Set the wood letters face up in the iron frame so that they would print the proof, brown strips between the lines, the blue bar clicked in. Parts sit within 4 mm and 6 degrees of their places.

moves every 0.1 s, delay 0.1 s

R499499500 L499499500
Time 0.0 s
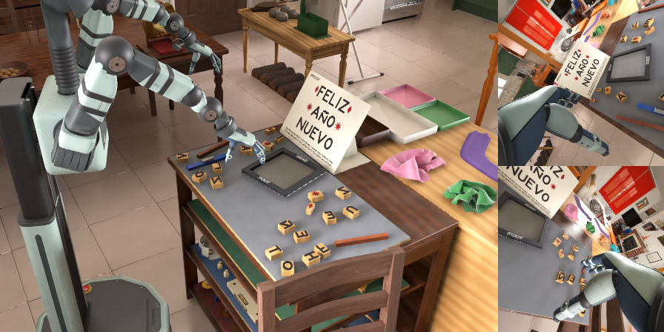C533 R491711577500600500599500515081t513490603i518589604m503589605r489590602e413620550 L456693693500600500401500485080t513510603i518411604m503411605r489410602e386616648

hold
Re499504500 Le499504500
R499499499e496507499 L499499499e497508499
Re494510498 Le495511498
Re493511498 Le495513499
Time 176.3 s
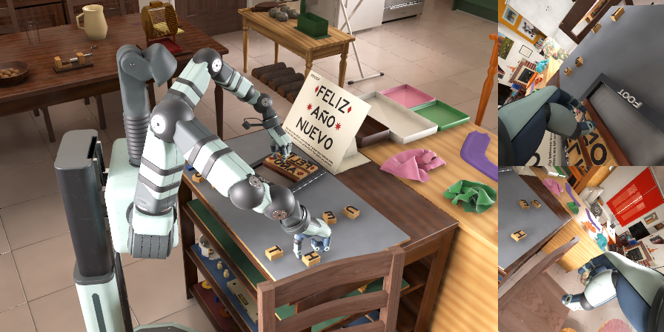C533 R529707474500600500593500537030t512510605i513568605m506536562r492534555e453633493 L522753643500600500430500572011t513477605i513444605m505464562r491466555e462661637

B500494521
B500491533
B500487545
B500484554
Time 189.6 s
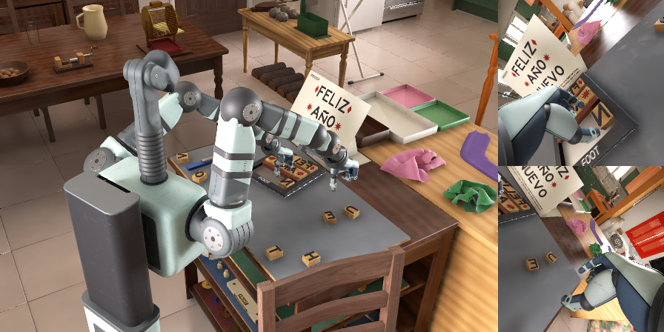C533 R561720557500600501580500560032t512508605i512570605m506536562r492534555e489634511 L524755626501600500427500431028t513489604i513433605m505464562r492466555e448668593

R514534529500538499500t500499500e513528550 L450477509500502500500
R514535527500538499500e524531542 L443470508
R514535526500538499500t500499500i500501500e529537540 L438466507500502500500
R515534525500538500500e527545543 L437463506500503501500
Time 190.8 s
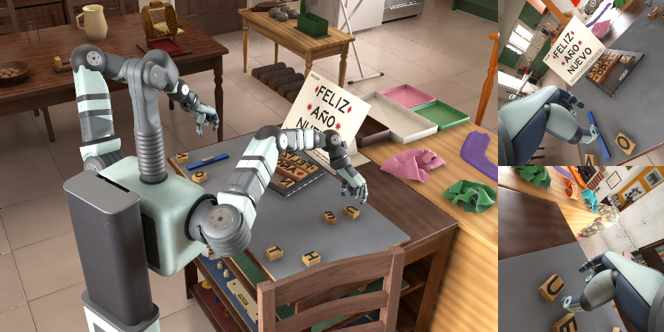C533 R578754586500600500574499432036t512506605i512573605m506536562r492534555e509685555 L459720636501600501422501437027t513489604i513433605m505464562r492466555e382641590

R502509504500506500500 L461480504e445550530
R501511502500504500500 L460480504500501500500e458546521
R501512499 L464480504e471537513
R501510497501500500500 L472482503500501501500e483525508
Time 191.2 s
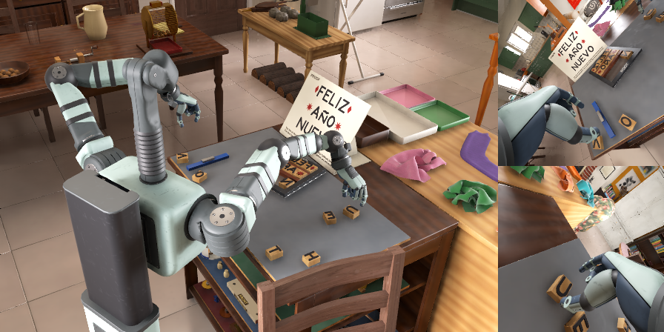C533 R579758589500600499567499426036t512506605i512573605m506536562r492534555e511695556 L444713638501600500421501439027t513489604i513433605m505464562r492466555e359660601

R501506497 L481487501e492514504
L490492500e498505502
Le501501502
L499499499
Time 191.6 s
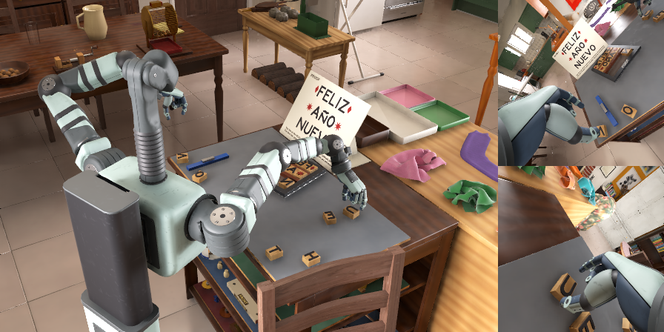C533 R579761589500600500567500426036t512506605i512573605m506536562r492534555e512697556 L435707640501600500420500440027t513489604i513433605m505464562r492466555e353668603

R499500498
hold
hold
hold
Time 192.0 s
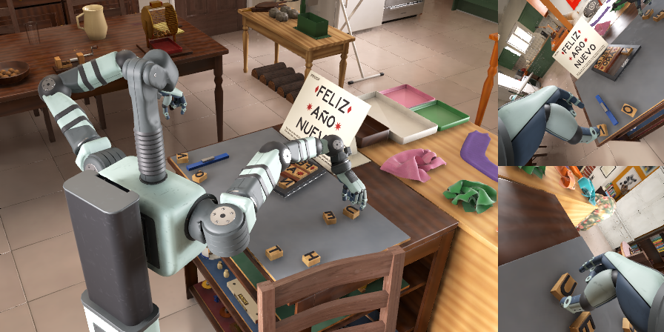C533 R579761589500600500567500426036t512506605i512573605m506536562r492534555e511697556 L434707640500600500420500440027t513489604i513433605m505464562r492466555e353668603

hold
L502498498
hold
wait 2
R498507497
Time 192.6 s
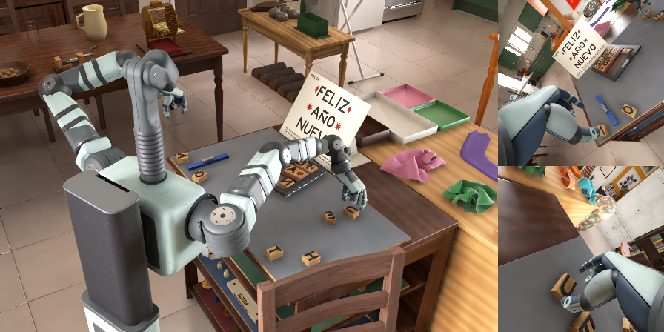C533 R579761589500600500567500426036t512506605i512573605m506536562r492534555e511697556 L435707640500600500420500440027t513489604i513433605m505464562r492466555e354668603

R498514497500499500500
R498516497
R499512497 L501499498
R500506498
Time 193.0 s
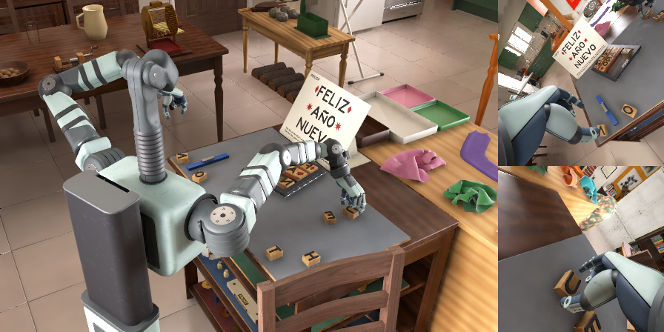C533 R578764589500600500568500426036t512506605i512573605m506536562r492534555e511699556 L435707640500600500420500440027t513489604i513433605m505464562r492466555e354668603

R500501498
hold
Rt500501500i500498500
Rt500505500i500494500
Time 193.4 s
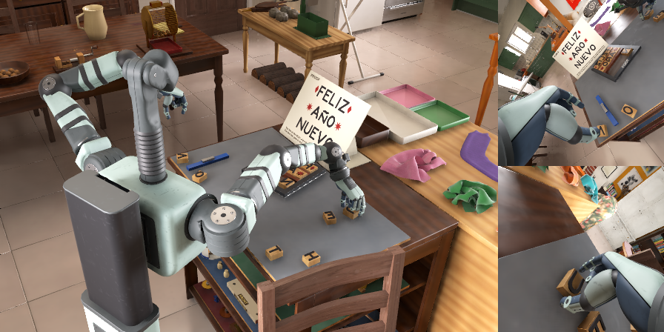C533 R578767588500600500568500427036t512506605i512573605m506536562r492534555e512699556 L435707640500600500420500440027t513489604i513433605m505464562r492466555e354668603

Rt500508500i500491500
Rt500511500
Rt500505500i500495500
Rt500498500i500499500
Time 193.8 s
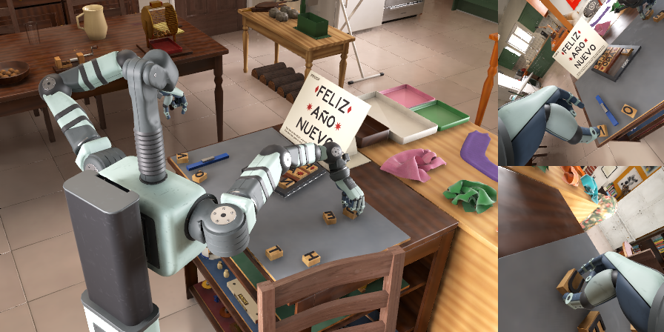C533 R578767588500600500568500427025t512513605i512565605m506536562r492534555e512699556 L435707640500600500420500440027t513489604i513433605m505464562r492466555e354668603

Rt501502499i501494499r500500499
Rt501509499i501489499m500500498r500500497
Rt501513498i501488498m500500497
hold
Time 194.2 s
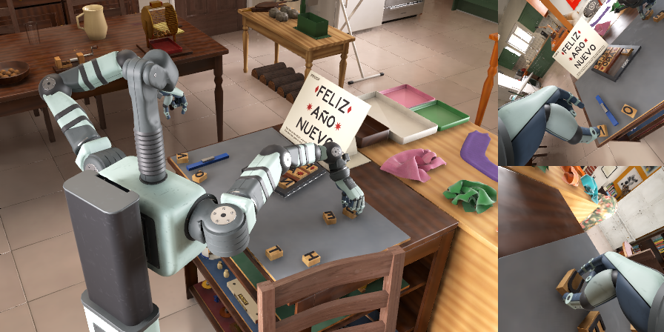C533 R578767588500600500568500427024t512512604i513563605m506536561r492534554e512699556 L435707640500600500420500440027t513489604i513433605m505464562r492466555e354668603

Rt501515498i502487498m500500497r500500498
Rr500500498
Rt501514498m500500497r500500498
Ri501486497r500500498
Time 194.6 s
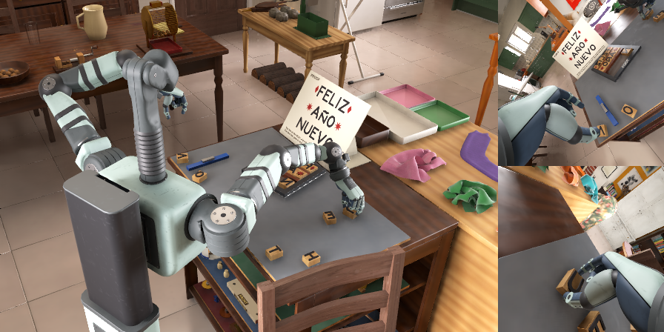C533 R578767588500600500568500427024t512514604i513563606m506536558r492534551e512699556 L435707640500600500420500440027t513489604i513433605m505464562r492466555e354668603

hold
Rm500500498r500500498e503513500
Re504519499
Re504521499
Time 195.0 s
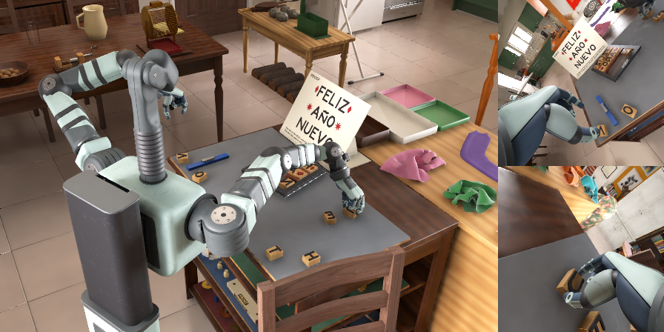C533 R578767588500600500568500427024t513513604i512563605m506537555r492534549e512701556 L435707640500600500420500440027t513489604i513433605m505464562r492466555e354668603

Rm500501498r500501499e504521499
R499493497e502513499
R499482497
R495474499500498500500r499501499
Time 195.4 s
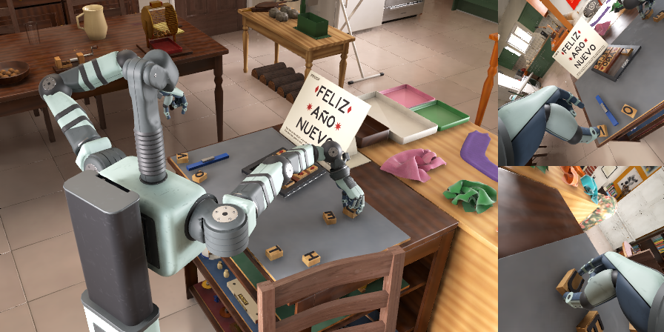C533 R578765588500600500568500427024t513513604i512563605m506537553r492535548e513708556 L435707640500600500420500440027t513489604i513433605m505464562r492466555e354668603

R490473503500495500500
R483477509500488500500
R476482516500481500500
R469489522500474500500
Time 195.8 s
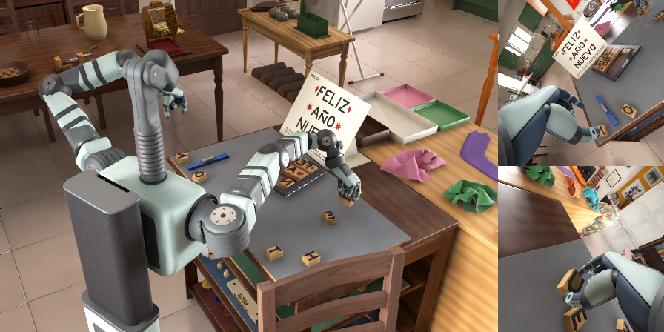C533 R573755592500600500577500436024t513513604i512563605m506537553r491536547e510699557 L435707640500600500420500440027t513489604i513433605m505464562r492466555e354668603

R464494527500469500500
R459496531500466500500
R455497534500464500500
R453499535500463500500
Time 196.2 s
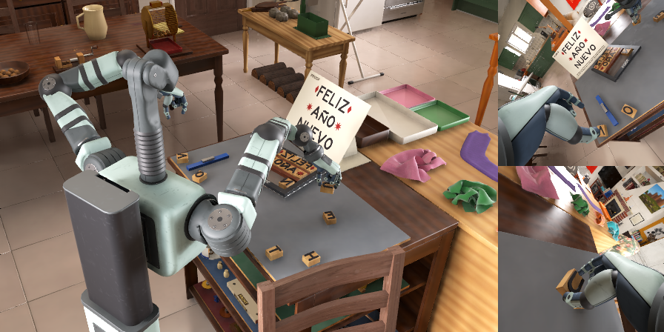C533 R560753603500600500595500470024t513513604i512563605m506537553r491536547e506682555 L435707640500600500420500440027t513489604i513433605m505464562r492466555e354668603

R452501535500463501500
R451501535501463501500
R452499534501463501500
R456499531501465500500
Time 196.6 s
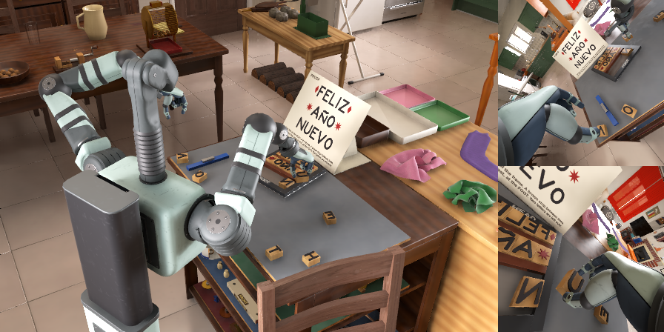C533 R540753619500600499597500524024t513513604i512563605m506537553r491536547e501673553 L435707640500600500420500440027t513489604i513433605m505464562r492466555e354668603

R464502525500470500500
R472504519500477501500
R482505513501485501500
R490505508501491500500
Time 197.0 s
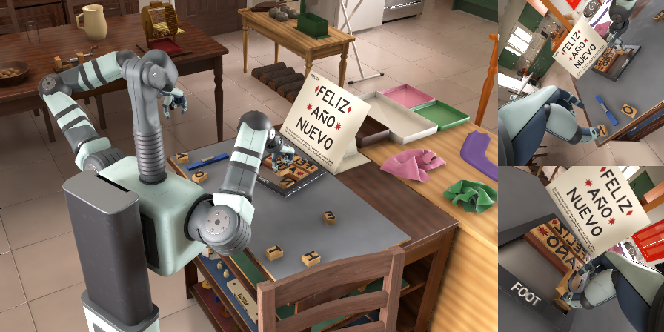C533 R523754631500600499576500565024t513513604i512563605m506537553r491536547e498672553 L435707640500600500420500440027t513489604i513433605m505464562r492466555e354668603

R496506503e504509503
R499506499e507509502
R501505498e506508502
R501503498e503506502
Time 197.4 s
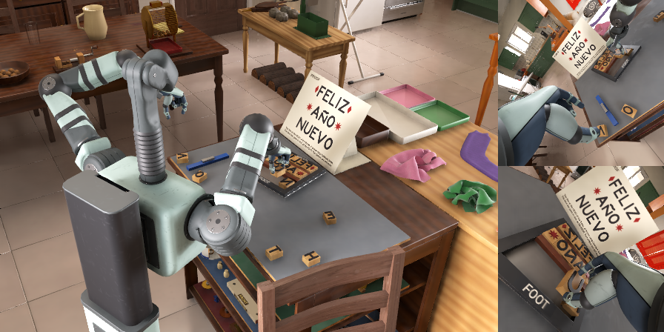C533 R521756633501600500572500569024t513513604i512563605m506537553r491536547e499674554 L435707640500600500420500440027t513489604i513433605m505464562r492466555e354668603

R500502499
Rt500513498
hold
R501500498
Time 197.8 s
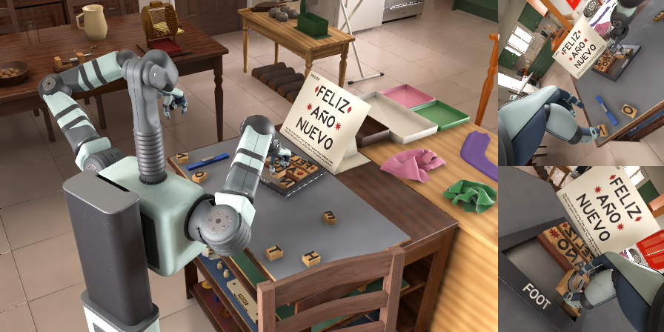C533 R521758633500600500572500569024t512513604i512563605m506537553r491536547e500675554 L435707640500600500420500440027t513489604i513433605m505464562r492466555e354668603

hold
hold
R500499499
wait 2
R500506498501499500500
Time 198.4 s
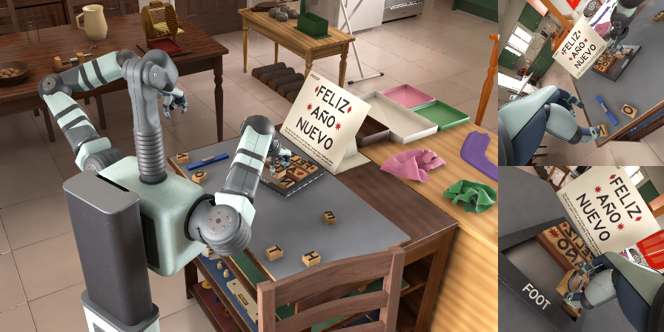C533 R522758633500600500572500569024t512513604i512563605m506537553r491536547e500676554 L435707640500600500420500440027t513489604i513433605m505464562r492466555e354668603

R500513498502499500500
R500514498
R500511498
R502505496
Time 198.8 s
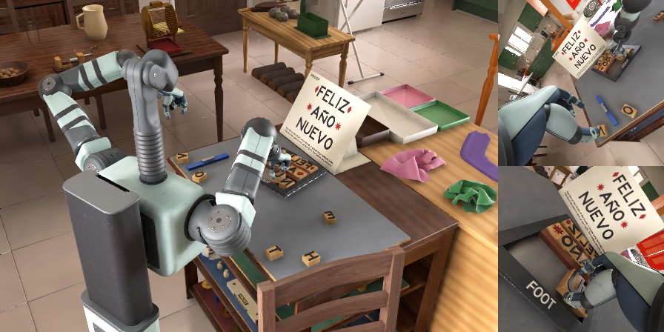C533 R522763633500600502572499570024t512513604i512563605m506537553r491536547e501678555 L435707640500600500420500440027t513489604i513433605m505464562r492466555e354668603

R504503494
R504502495
R502504497
hold
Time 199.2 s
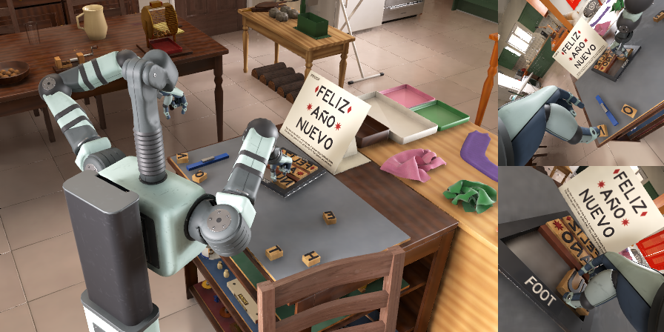C533 R523764632500600502572498570024t512513604i512563605m506537553r491536547e502678555 L435707639500600500420500440027t513489604i513433605m505464562r492466555e354668603

R500501499
hold
hold
Rt500510498i502490498
Rt500503500i501496500
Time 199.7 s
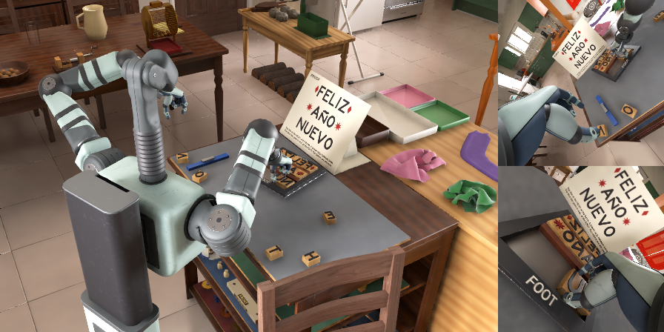C533 R523765632500600502572499570024t512513604i512563605m506537553r491536547e502679555 L435707640500600500420500440027t513489604i513433605m505464562r492466555e354668603

Rt500499500i500501500
hold
Ri499501500
Rt500499500i500501500
Rt500498500i500502500
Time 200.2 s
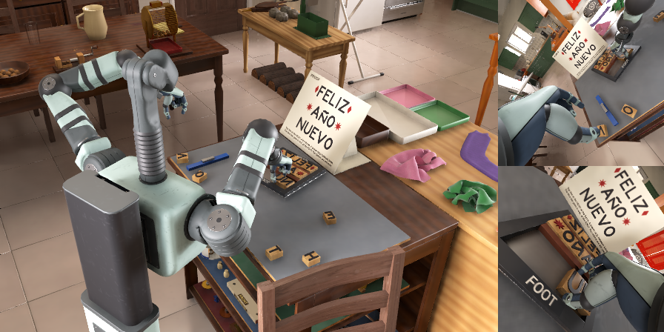C533 R523765632501600502572498570027t512512604i513565605m506537553r491536547e502679555 L435707640500600500420500440027t513489604i513433605m505464562r492466555e354668603

Rt500497500
R500498498
R501493498t500497500
R501488498t500496500
R500484498t500499500i500501500m500499502r500499502
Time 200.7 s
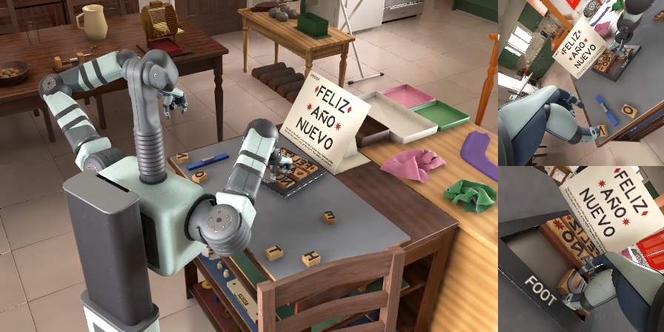C533 R523764632500600502572499570029t512510604i513566605m506537553r491536547e502678555 L435707640500600500420500440027t513489604i513433605m505464562r492466555e354668603

R500483496500499500500t500501500i500502500m500500505r500499504
R504481491500496500500m500500505r500499504
R511480484500491500500t500501500i500502500m500500505r501499505
R522483470500483500500m500500505r501499504
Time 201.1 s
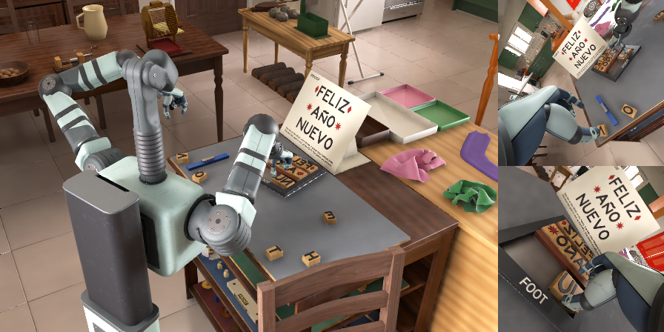C533 R523759631501600502571498571031t512509604i512568605m506537556r491535550e503673552 L435707640500600500420500440027t513489604i513433605m505464562r492466555e354668603

R530489456500476501500t500499500i500502500r500499504
R536495447499471501500i500502500r500500502 L501499498
R539499444499468500500t500498500
R542498444500467500500t500498500i500502500
